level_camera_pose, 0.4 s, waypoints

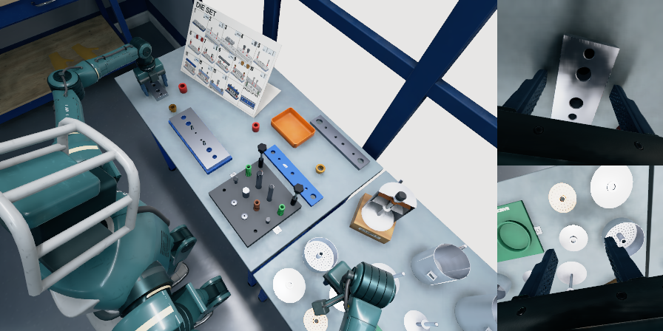R 218 752 59, 0 100 0, -60 0 80, 62. L -392 942 885, 0 100 0, 80 0 60, 82. Base. Camera 1808, 0 88 48, 100 -1 0
R554688265500600500440500580062 L402736471500600500580500560082 B500500500

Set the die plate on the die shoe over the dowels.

L402736471500600500580500560042
